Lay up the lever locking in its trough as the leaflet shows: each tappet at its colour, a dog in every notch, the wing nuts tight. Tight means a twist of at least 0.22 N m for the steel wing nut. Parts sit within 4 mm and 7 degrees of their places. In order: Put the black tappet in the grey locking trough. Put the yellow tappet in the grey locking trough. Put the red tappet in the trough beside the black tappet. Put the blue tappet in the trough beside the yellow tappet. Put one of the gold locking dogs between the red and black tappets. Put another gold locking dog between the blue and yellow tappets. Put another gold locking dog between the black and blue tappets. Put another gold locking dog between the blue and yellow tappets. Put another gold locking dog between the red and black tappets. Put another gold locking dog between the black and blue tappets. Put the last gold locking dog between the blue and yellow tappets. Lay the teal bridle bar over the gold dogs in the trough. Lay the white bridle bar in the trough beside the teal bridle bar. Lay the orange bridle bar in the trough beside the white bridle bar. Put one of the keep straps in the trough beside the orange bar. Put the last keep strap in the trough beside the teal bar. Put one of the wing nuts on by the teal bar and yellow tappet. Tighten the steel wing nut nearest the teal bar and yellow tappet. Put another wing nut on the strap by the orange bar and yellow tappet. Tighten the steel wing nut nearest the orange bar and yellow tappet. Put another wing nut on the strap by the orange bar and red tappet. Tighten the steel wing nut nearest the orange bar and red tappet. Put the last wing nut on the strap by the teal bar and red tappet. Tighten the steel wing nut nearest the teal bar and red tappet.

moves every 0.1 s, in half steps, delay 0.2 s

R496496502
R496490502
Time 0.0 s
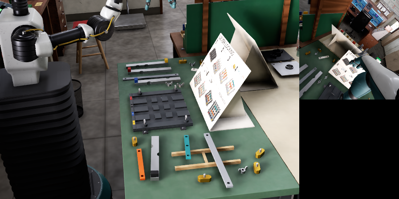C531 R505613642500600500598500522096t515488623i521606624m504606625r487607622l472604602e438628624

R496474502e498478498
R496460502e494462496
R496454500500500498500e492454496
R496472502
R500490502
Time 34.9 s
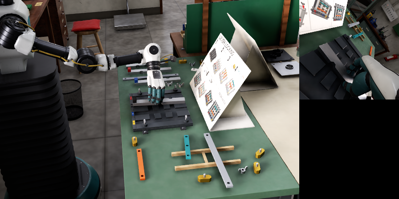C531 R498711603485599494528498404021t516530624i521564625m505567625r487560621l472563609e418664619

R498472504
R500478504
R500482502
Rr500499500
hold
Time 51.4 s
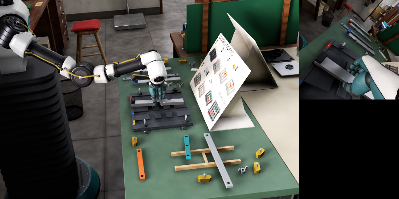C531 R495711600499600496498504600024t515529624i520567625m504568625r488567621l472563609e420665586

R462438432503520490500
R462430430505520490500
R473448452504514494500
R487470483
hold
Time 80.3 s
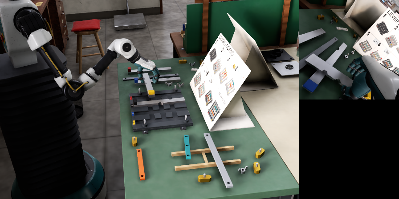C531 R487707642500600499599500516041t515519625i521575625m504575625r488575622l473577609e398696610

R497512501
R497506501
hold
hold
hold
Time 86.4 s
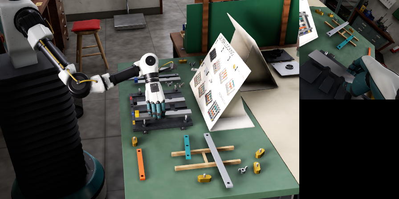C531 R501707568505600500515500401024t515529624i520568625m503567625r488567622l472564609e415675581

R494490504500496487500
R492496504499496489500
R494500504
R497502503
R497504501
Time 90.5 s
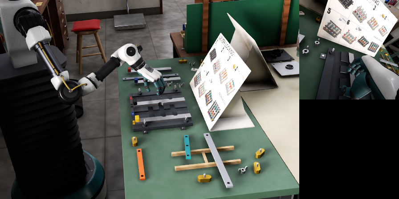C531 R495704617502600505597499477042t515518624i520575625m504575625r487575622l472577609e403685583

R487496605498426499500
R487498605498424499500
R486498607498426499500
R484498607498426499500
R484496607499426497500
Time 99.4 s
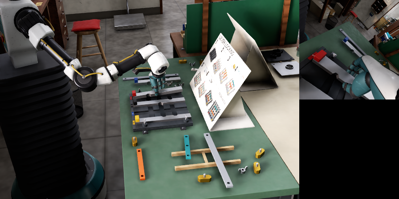C531 R496710621506600501483500599024t515527624i520566625m505565625r487565622l472562609e423670584

R498492495
hold
R496494499
R495496502499500502500
R495498502
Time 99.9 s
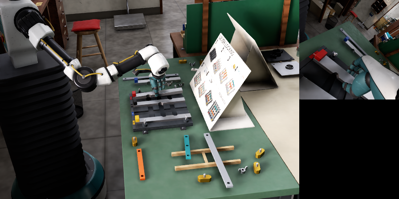C531 R496711620506600501483500599024t515527624i520566625m505565625r487565622l472562609e422670584

R495498502
R495496502499498502500
R493498502
hold
R494498500500500500500
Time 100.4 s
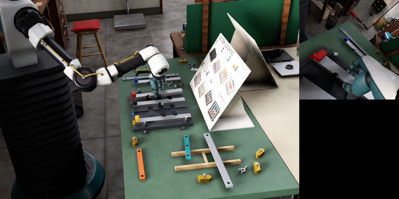C531 R496712620504600501483500599024t515527624i520566625m505565625r487565622l472562609e423670585

hold
hold
R496500501t498531488i501483494m500489495r501496499
Rt499511498i500494499m500496499r500499500
R494498500t500499500i500501500m500501500r500501500l500501500
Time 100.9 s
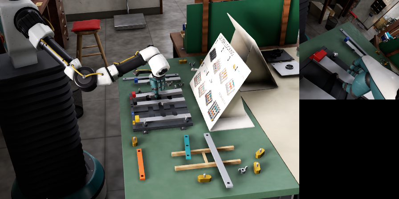C531 R496712620504600501483499599024t515527624i520565625m505565625r487565622l472562609e423670585

R494496500t500497500i499503500m500503500r500503500l500504500
R496494501t500496499i499505500m500505500r500505500l500506500
R496490501t501491500i500510500m500510500r500510500l499514500
R497480501t501493500i501509500m500507500l500512500
R498470506t500497501i501504501
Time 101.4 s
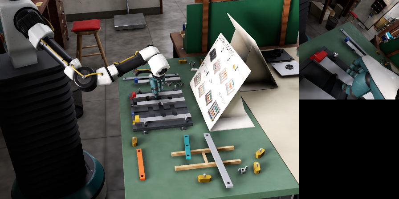C531 R495711620504600501483500599032t514523624i519569625m505569625r487569622l472566609e423670585

R498462535500502500500i501499500m499500500l501503500
R498462573499504502500t500502500
R498474609499506504500
R502486630499506504500
R502496636499506504500
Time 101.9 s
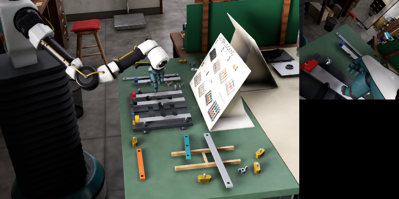C531 R495705629503600501485500599041t515518624i521574625m504575625r487576622l472577609e424670588

R501496632499506502500
R500498606499506502500
R500498574
R500498538500502500500
R499498516
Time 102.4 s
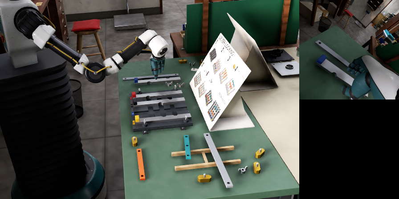C531 R496705658500600500490500599041t515519624i521574625m504575625r487576622l472577609e428676614

hold
hold
hold
R497508501
R497522501
R497538501
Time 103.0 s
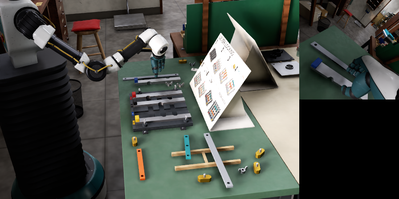C531 R496705661500600500490500599041t515519624i521574625m504575625r487576622l472577609e428676619

R497542501
R498536499
R498526499
R498512499
R497504501
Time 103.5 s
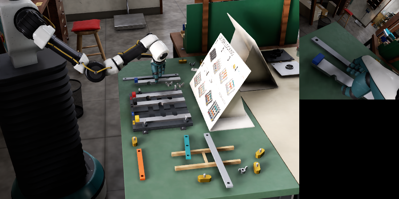C531 R497713661500600500490500599041t515519624i521574625m504575625r487576622l472577609e426678620

hold
R497498501
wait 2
Rt500504500i500496500m500495500r500495500l500496500
hold
Rt500504500i500496500m500495500r500494500l500496500
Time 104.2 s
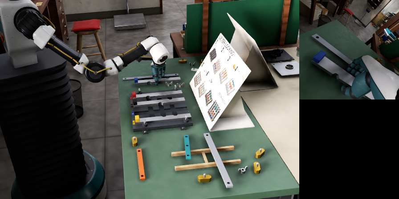C531 R497716661500600500490500599041t515519624i521574625m504575625r487576622l472577609e426678620

Rt500504500i500496500m500495500r500494500l500495500
Ri500496500m500495500r500494500l500495500
Rt500503500i500496500m500494500r500494500l500495500
Rt500499500i500496500m500499499r500497500l500495500
Ri500496500m500500499r500500499l500494500
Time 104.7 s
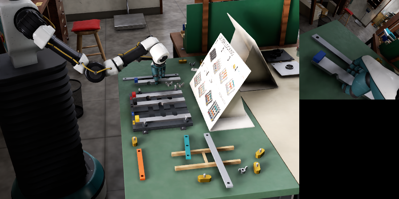C531 R497716661500600500490500599029t515524624i521568625m504567626r487567622l472570609e426678620

Rt500508499m500497499r501497499
Rt502526493i500489497m501492498r501496499
Rt504539484i499481493m501487496r501495499
Rt505542480i499477490m501486494r500493498
Rt505542480i499476490m500484494l500498500
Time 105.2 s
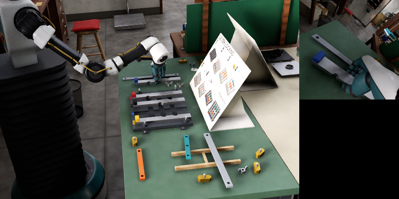C531 R497716661500600500490500599025t515526624i521566626m504566626r488566622l472563609e426678620

Rr500492497
R498494499500502500500
R498490499
R498484499
R496472501
R497442497
R498416489r501496499
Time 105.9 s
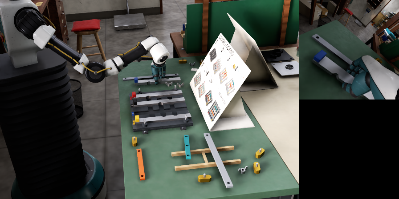C531 R497715661500600500490500600023t516527624i521565625m503565626r487564621l472561609e426678619

R500408458
R500428426501498498500
R501458399t501542480
R501480392501498498500
R502490391499498497500
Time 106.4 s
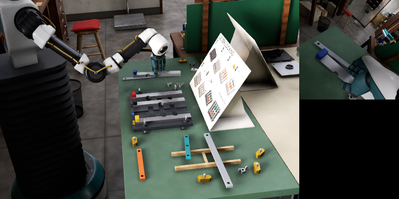C531 R497701654501600500490500600023t518527624i520566625m503564626r488563621l472561609e428675612

R501490392
R501490392501498498500t500542480
R502490391501498498500
R502492389501498498500
R501492388499498497500
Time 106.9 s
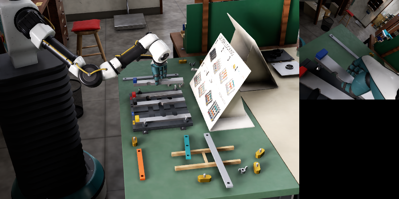C531 R498700628502600500488500599023t518527624i520566625m503564626r488563621l472561609e427669590

R500492390499498497500
R499492392499496497500t499542479m502485493
R500500394
R500510401499498497500
R498520432
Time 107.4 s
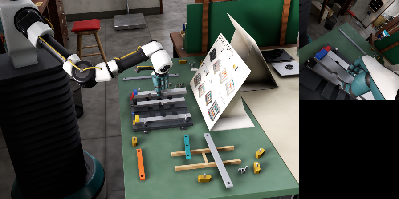C531 R499700598504600501486500599023t517527624i520565625m504564626r488563621l472561609e425657574

R498524463
R495516490
R496504499
hold
hold
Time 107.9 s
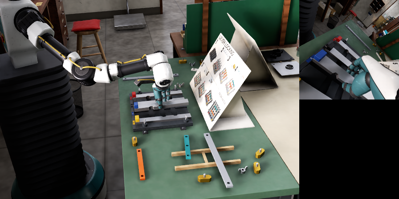C531 R500707586505600501485500599023t516527624i521565625m504565626r488564621l472561609e426656575

hold
hold
hold
R492488504
hold
hold
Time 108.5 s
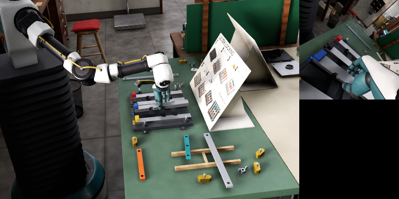C531 R500707586505600500485501599023t516527624i521565625m504565626r488564621l472561609e426656575

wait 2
R495494502501498498500
R495498502499496497500
R494502504
R495502502
R495502502
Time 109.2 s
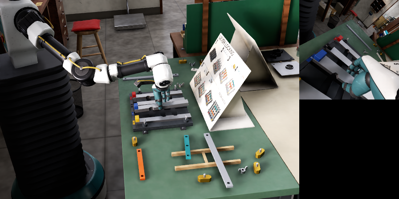C531 R500708586506600500484501599023t516527624i521565625m504565626r488564621l472561609e426657575

R496498501501500498500
R494496500
R495494496
R495492496
R496492494
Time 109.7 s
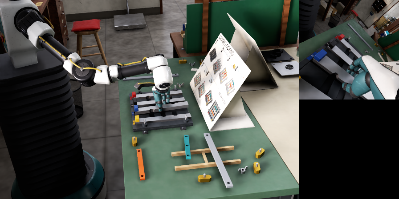C531 R500710586507600500484501599023t516527624i521565625m504565626r488564622l472561609e426658575

Rt500542480i499477491m500483492
R494494500499500502500
R494494504
R494496506499500502500
R494496504
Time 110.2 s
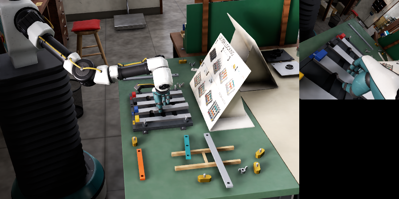C531 R500711585506600500484501599023t515527624i519566625m503565626r487564621l472561609e426657576

R492496504499500502500
R493498502
R493498502
hold
hold
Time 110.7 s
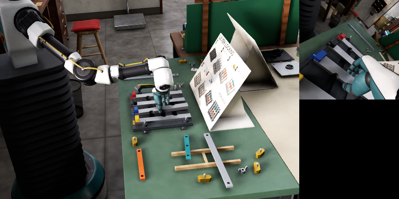C531 R500712585505600500483501599023t514527624i519565625m503565626r487564621l472561609e427658577

R493500502t500525492i501487496m501490496r500497499
Rt500502500i500499500m500499500r500499500
R493498502t500498500i500502500m500502500r500502500l500502500
R493496502t500497499i499505500m500504500r500505500l500505500
R494494500t501492499i500510500m500509499r500510500l501511500
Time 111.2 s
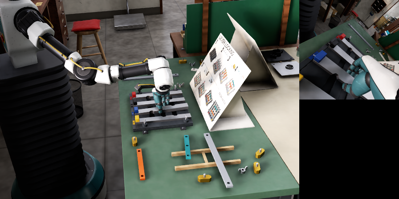C531 R499712586505600500483501599026t514525625i519565625m503565626r487564622l472561609e427658577

R496488501t501492499i501513500m501510499r500509500l500511500
R496478501t501495500i502507500m501507500l500511500
R498472506500504500500t500500501i502501500m501502500r500503500
R509474524500524500500i502497500
R524480546500544500500t500502500
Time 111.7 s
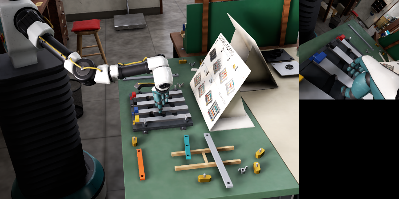C531 R499709586504600500484501599045t515516624i520577625m504576625r487575622l472576609e426657576

R535482565499562502500
R539482571501568503500
R537482572502572501500
R532482572502572501500
R525482574502574501500
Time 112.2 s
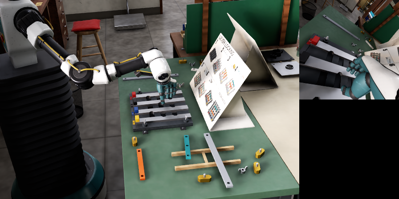C531 R506706598502600498525501597042t515518624i521575625m504575625r487575622l472577609e423660574

R514482577502572501500
R492482571501572498500
R470482564501572498500
R448482548503572499500
R434482537504572501500
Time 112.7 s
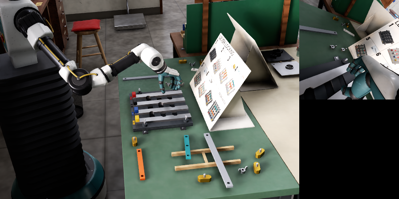C531 R509702616501600498580501561042t515518624i521575625m504575625r487575622l472577609e416672577

R427484528502572501500
R429486522502568501500
R449490514502546501500
hold
R496498501499504502500
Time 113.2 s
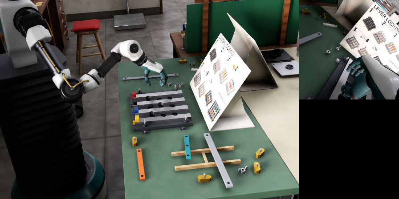C531 R495699623501600500599499513042t515518624i521575625m504575625r487575622l472577609e407681580

R500498500
hold
hold
hold
hold
R501498503
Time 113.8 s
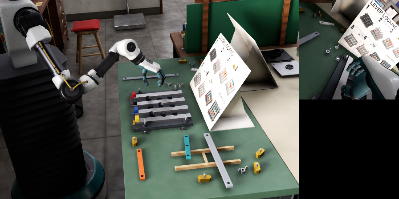C531 R493699623500600500600500509042t515518624i521575625m504575625r487575622l472577609e406683583

R502500501
hold
R497498501
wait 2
Ri500502501
Rt500493501i500509502m500505501r500494498l501499500
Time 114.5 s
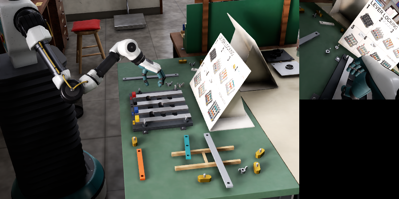C531 R494699623500600500600500509042t515518624i521575625m504575625r487575622l472577609e406683583

Rt500482502i501518502m501515502r501478487l503485496
Rt500474500i502526499m502525501r502466467l506467481
Rt500476498i502519498m502526499r503471453l506463460
Ri502513497r502487459l504478457
Rr501498477l500495471
Rl500500490
